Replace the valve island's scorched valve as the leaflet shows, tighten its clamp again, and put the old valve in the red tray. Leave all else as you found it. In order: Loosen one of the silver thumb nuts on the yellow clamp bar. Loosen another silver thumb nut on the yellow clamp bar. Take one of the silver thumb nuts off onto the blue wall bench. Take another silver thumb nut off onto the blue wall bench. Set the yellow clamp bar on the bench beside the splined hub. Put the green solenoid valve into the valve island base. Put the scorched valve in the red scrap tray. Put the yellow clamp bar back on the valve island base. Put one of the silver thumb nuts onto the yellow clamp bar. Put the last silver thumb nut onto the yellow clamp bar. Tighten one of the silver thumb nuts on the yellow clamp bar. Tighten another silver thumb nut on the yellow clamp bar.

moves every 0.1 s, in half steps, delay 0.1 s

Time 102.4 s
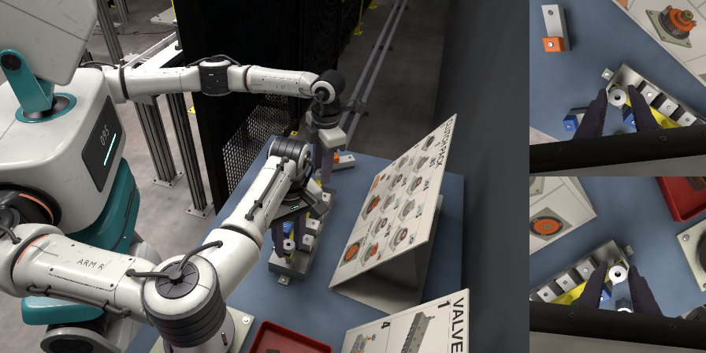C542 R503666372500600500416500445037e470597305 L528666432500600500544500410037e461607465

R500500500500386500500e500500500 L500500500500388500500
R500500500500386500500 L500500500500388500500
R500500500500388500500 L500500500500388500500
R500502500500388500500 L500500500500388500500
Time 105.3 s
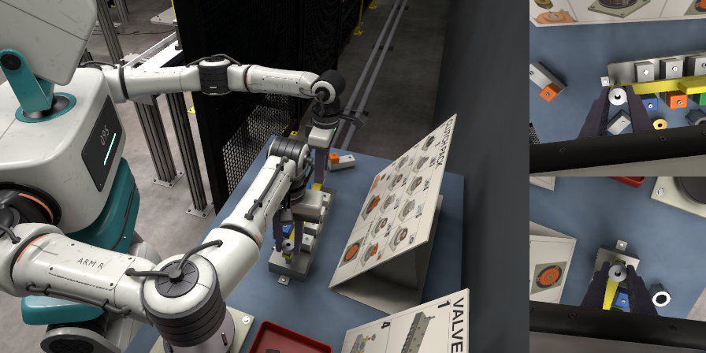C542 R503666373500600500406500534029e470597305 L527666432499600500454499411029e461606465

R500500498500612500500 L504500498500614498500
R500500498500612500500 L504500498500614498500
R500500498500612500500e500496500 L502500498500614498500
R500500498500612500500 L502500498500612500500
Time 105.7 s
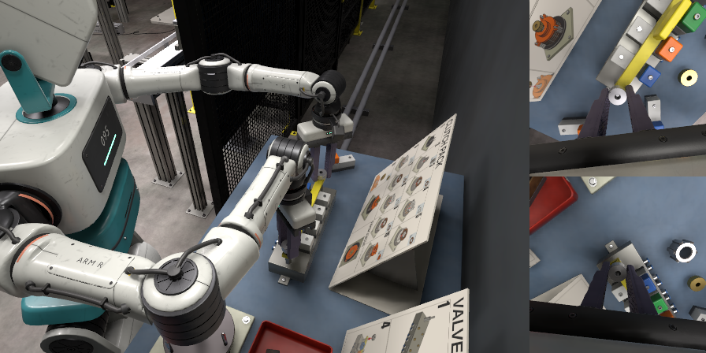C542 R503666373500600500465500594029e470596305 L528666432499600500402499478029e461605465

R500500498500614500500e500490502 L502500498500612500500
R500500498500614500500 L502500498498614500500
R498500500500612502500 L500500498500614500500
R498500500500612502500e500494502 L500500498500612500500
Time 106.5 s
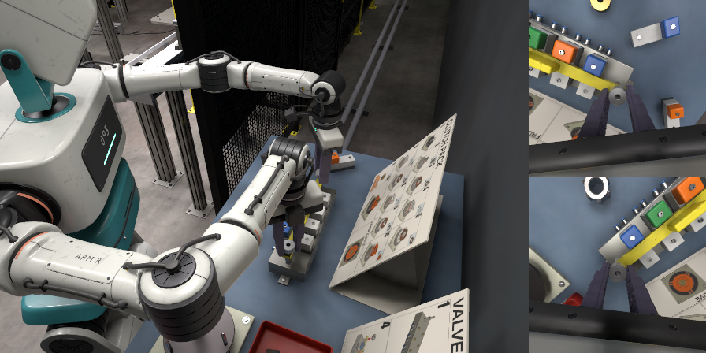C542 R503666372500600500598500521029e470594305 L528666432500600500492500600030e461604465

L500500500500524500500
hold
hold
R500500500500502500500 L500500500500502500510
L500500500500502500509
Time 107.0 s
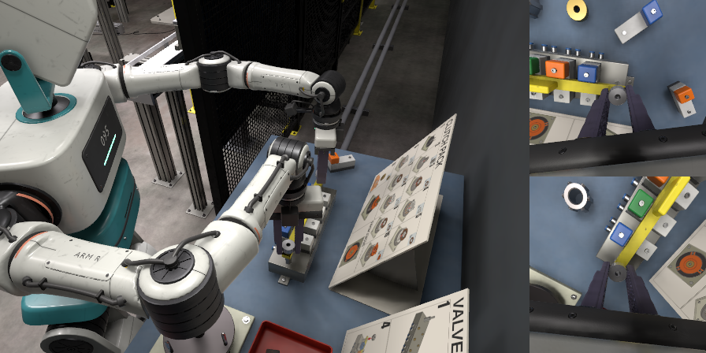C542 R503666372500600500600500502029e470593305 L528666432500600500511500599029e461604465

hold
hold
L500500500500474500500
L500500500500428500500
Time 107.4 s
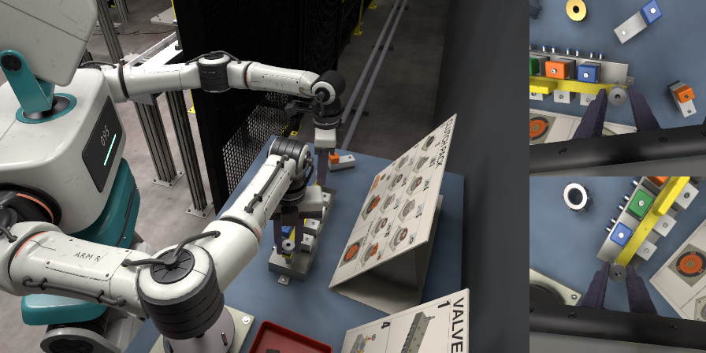C542 R503666372500600500600500502029e470593306 L528666432500600500504500600038e461604465

L500500500500396500500
L500500500500388500500
L500500500500386500500e502508496
L500500500500386500500
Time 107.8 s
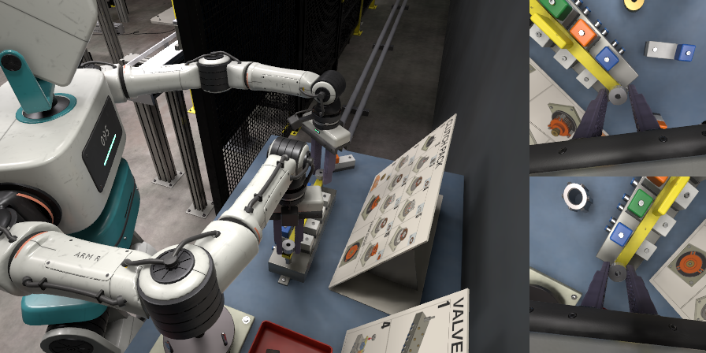C542 R503666372500600500600500502029e470593306 L528666432500600500429500570038e461605465

L500500500500386500500
L500498500500386500500
L498500500500414500463
L500500500500460500500
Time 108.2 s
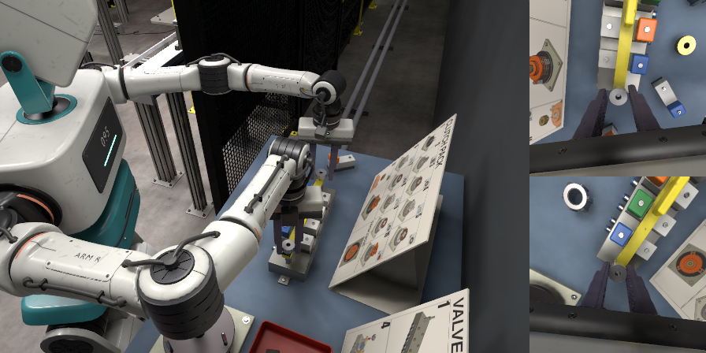C542 R503666372500600500600500502029e470593306 L528666432500600500400500499038e461605464

hold
hold
L500500500
hold
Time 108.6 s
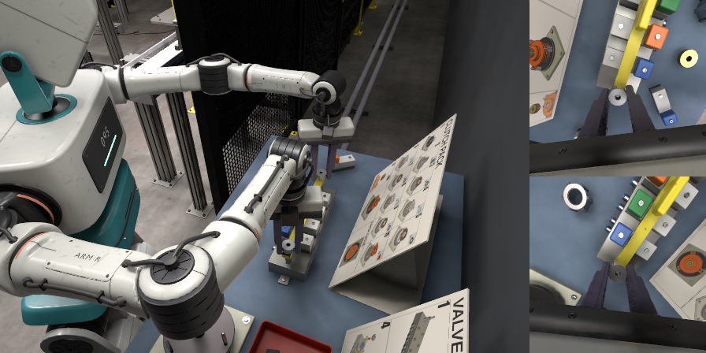C542 R503666372500600500600500502029e470593306 L528666432499600500400499494029e461605464

L502500500500526498500
L502500500498572500500
L502500502500604500500
L502500500500616500500
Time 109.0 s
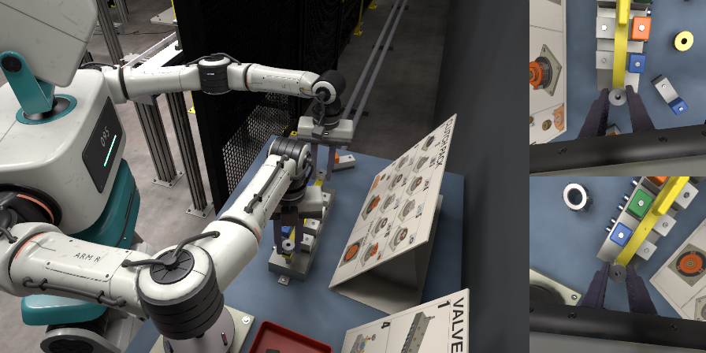C542 R503666372500600500600500502029e470593306 L528666432500600500408500538029e461605465

L502500500500618500500
L500500498500618500500
L500500498500618500500
L500500498500616500500
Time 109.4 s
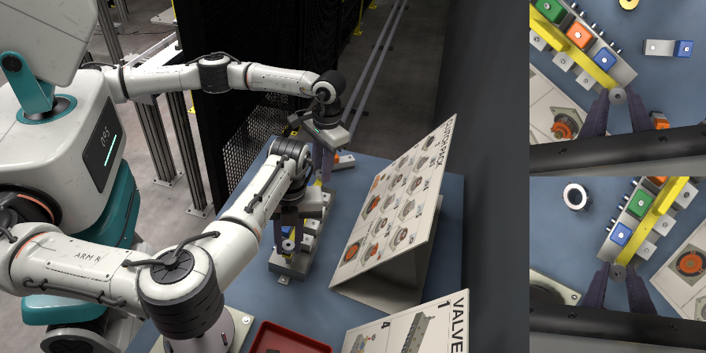C542 R503666372500600500600500502029e470593305 L528666432500600500471500596030e461604465

L500500500500590500500
L500500500500544500500
L500500500500514500500
hold
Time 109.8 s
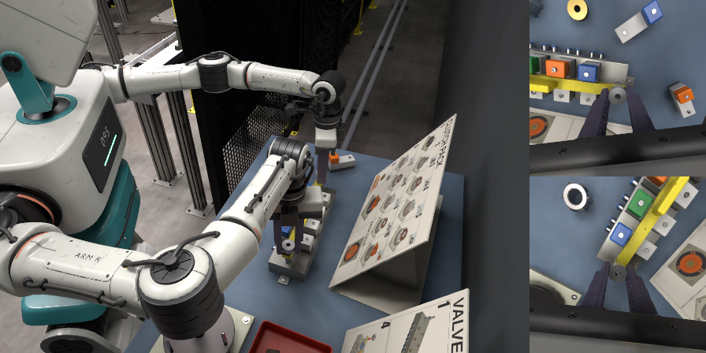C542 R503666372500600500600500502029e470593305 L528666432500600500511500599029e461604465

hold
L500500500500500500510
L500500500500500500509
hold
hold
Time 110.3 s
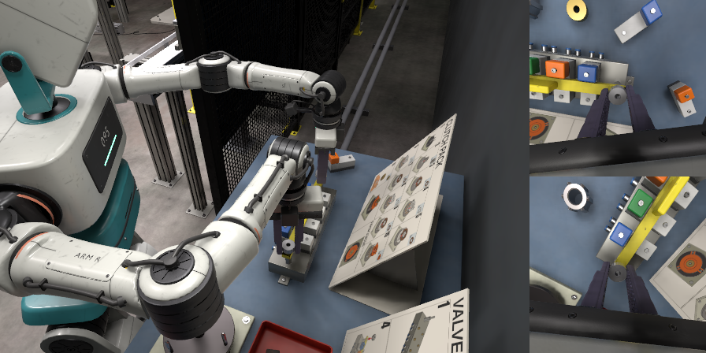C542 R503666372500600500600500502029e470593305 L528666432500600500511500599039e461604465

L500500500500474500500
L500500500500428500500
L500500500500398500500
L498500500500388500500
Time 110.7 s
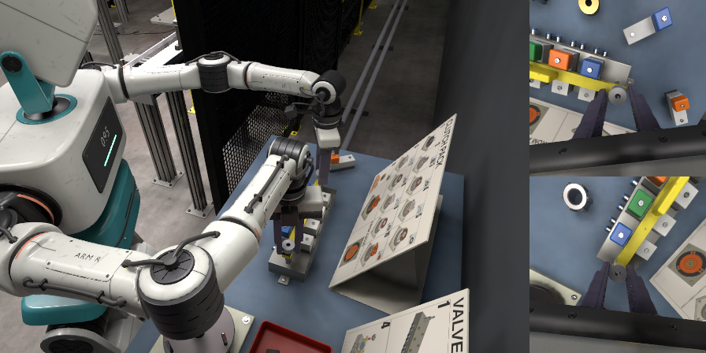C542 R503666372500600500600500502029e470593305 L528666432500600500486500599038e461604465

L498500500500386500500
L500500500500386500500
L500500500500386500500e502508496
L500500500500386500500
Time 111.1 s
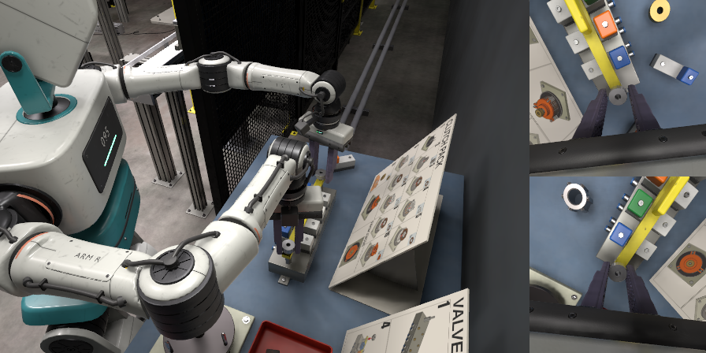C542 R503666372500600500600500502029e470593305 L528666432500600500415500553038e461604465

L500500500500412500463
L500500500500460500500
hold
hold
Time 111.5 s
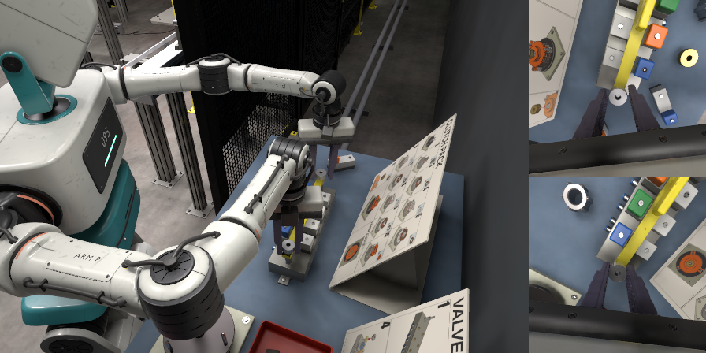C542 R503666372500600500600500502029e470593305 L528666432500600500400500494038e461605464

L500500500500500500500
hold
L502500500500526500500
L502500500500572500500
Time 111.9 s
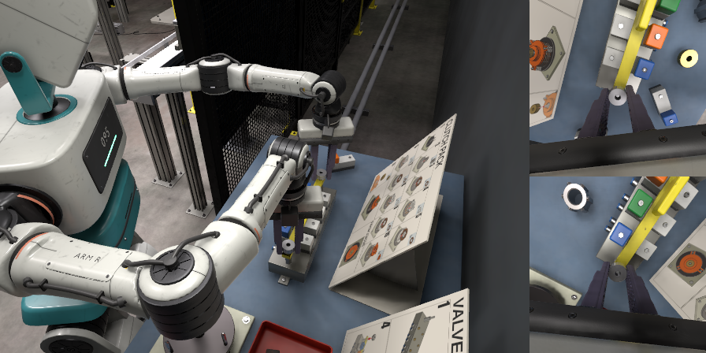C542 R503666372500600500600500502029e470593305 L528666432499600500400499497029e461605464

L502500500498604500500
L502500502498614500500
L502500502500618500500
L500500498500618498500
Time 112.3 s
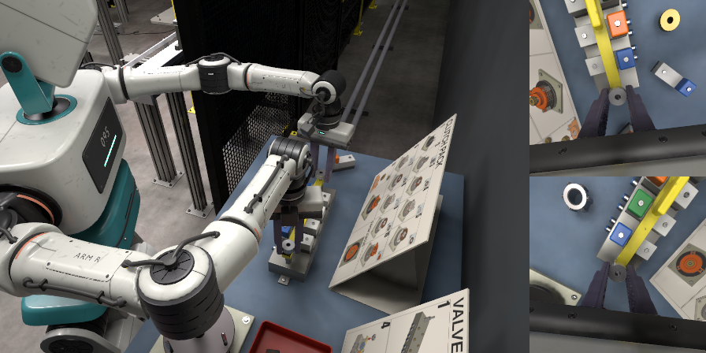C542 R503666372500600500600500502029e469593305 L528666432499600500425500566030e461605465

L500500498500616500500
L500500500500616500500
L500500500500592500500
L500500500500544500500
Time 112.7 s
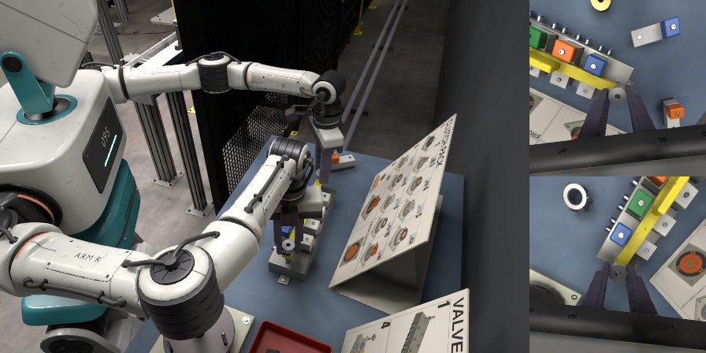C542 R503666372500600500600500502029e470593305 L528666432500600500492500600030e461604465

L500500500500512500500
hold
hold
R500500500500500500517 L500500500500502500517
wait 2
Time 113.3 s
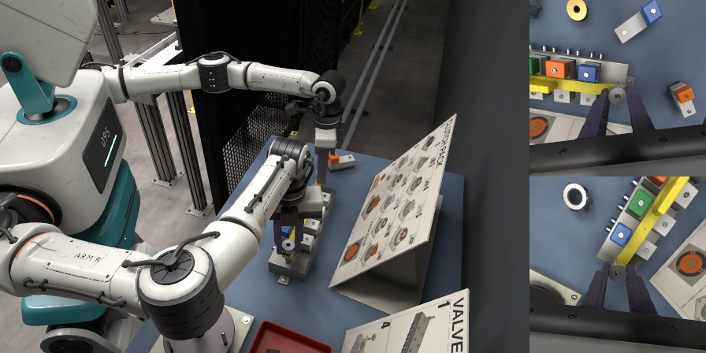C542 R503666372500600500600500502029e470593305 L528666432500600500511500599029e461604465

hold
hold
hold
R500486500 L500486500
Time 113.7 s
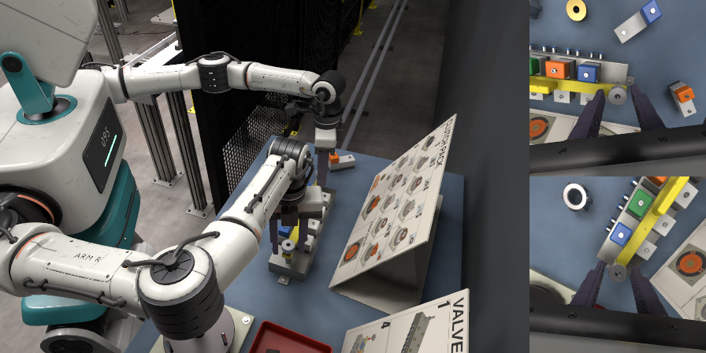C542 R503666372500600500600500502046e470593305 L528666432500600500512500599046e461604465

R500460500 L500460500
R494436494496490492500 L498436508498490492500
R481426487489472480500 L495426522489472478500
R467424479483460471500 L492424540483458471500
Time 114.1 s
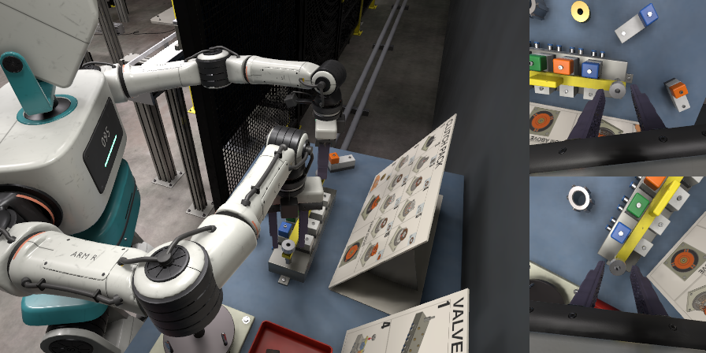C542 R503658372503600499600497505046e469589305 L528658432502600499509500600046e460600467

R447434470474452465500e475440475 L485434559475450467500e440510633
R436448463471450467500e473442477 L479448569470450465500
R445464470475460475500 L481464563473460473500
R461478478481474483500 L486476543479474483500
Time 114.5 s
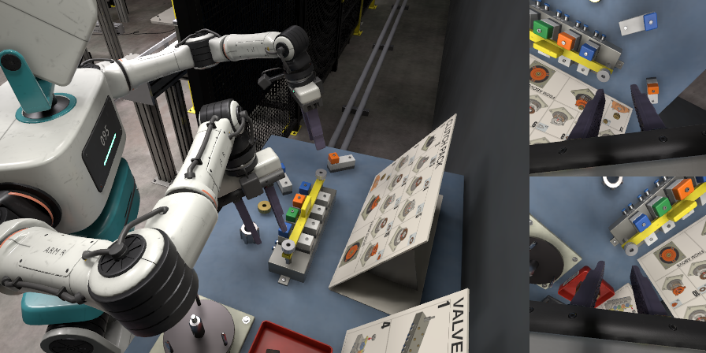C542 R492643366530595488588477541046e463577299 L525643444530595488476519595046e447601496

R481490487490488492500 L495488518490488492500
R496498496496496500500
L502502500
hold
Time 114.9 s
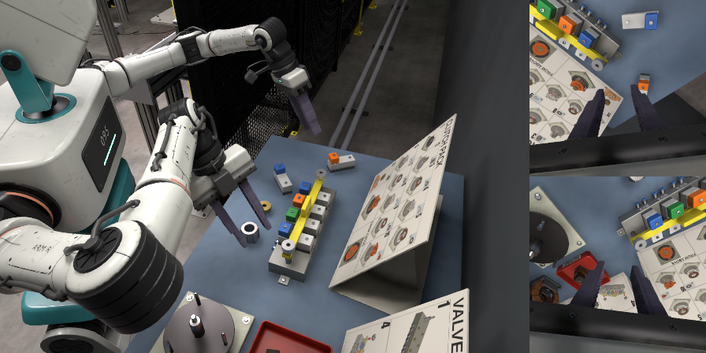C542 R487640363540590484580474554046e461574298 L523640450540590484467531589046e440603504

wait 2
R498500500
hold
R498500502
hold
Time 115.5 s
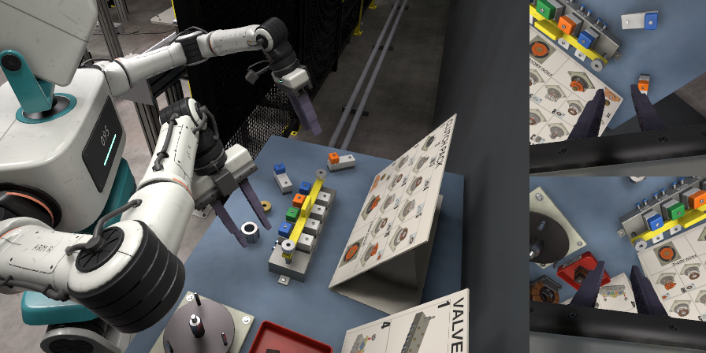C542 R487640363539591484581475554046e462574299 L523640450539591484467530589046e440603504

hold
hold
hold
hold
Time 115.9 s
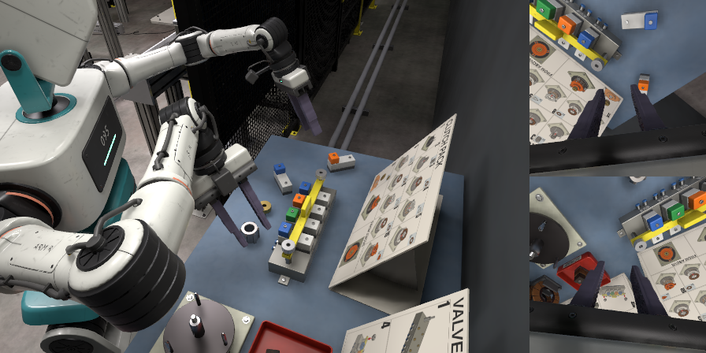C542 R487640363539591484581475554046e462574299 L523640450539591484467530589046e440603504

hold
hold
hold
hold
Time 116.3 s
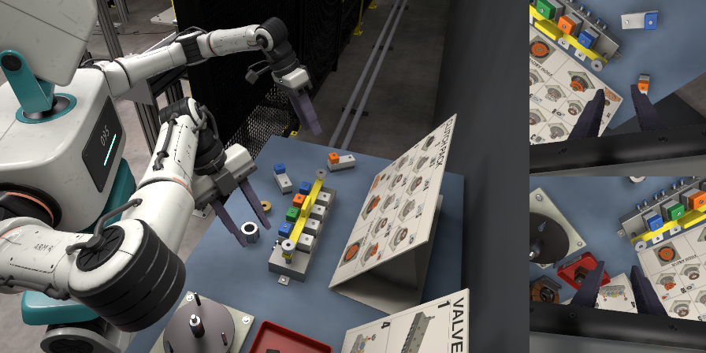C542 R487640363539591484581475554046e462574299 L523640450539591484467530589046e440603504

done
